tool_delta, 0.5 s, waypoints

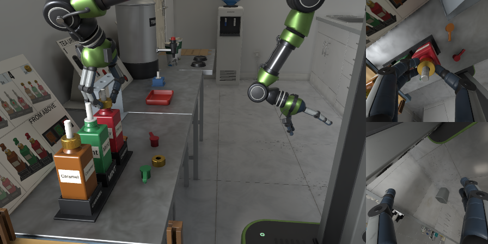R 462 483 1027, 66 75 7, -63 50 60, 126, tips 0 -75 146, 12 74 147, -12 74 147. L -203 259 727, -1 100 -1, 67 1 74, 28, tips 0 23 145, 12 -22 146, -12 -22 146. Base. Camera 1217, -1 41 91, 100 2 0

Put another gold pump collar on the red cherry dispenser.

R500500500i500500500m500500500 L498500500500499509486t500491498i500508498m500507499 B500500500
